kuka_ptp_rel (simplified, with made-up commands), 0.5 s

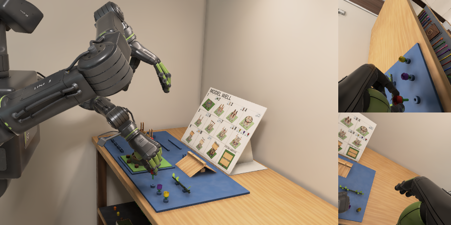R joints 117 15 -73 98 -98 106 -99, 426 9 393, 0 0 -100, 100 0 0, 96, tips 15 -12 123, 21 106 124, 4 106 125, -13 107 122, -28 104 102. L joints 66 51 -81 124 36 -59 19, 470 125 73, 38 19 -91, -56 83 -6, 6, tips 15 -30 124, 16 -58 125, 7 -44 66, -10 -41 59, -21 -40 54. Torso joints 403. Base. Camera 330 -1023 601, 16 95 -26, 99 -15 4

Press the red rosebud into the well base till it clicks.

L: PTP_REL {A1 0.11, A2 1.28, A3 0.26, A4 0.82, A5 0.63, A6 0.27, A7 -0.42}
L: GRIP(0.0)
